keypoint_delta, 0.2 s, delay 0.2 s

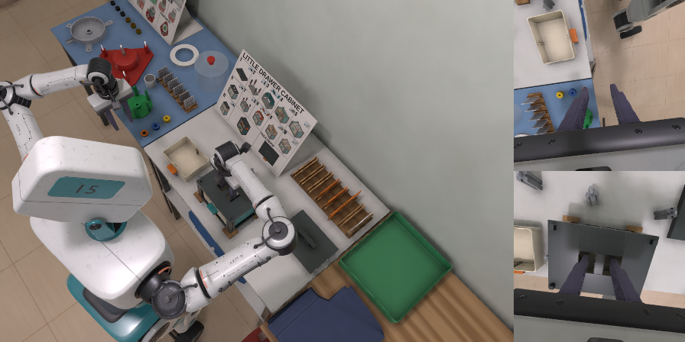R -37 1273 570, 0 100 0, 63 0 -78, 44. L -406 1155 764, 0 100 0, -78 0 -63, 44. Base. Camera 1402, 4 89 45, 100 -5 0

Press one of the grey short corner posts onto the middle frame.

R517467522504500504496500497 L500500500500500500500500500 B500500500
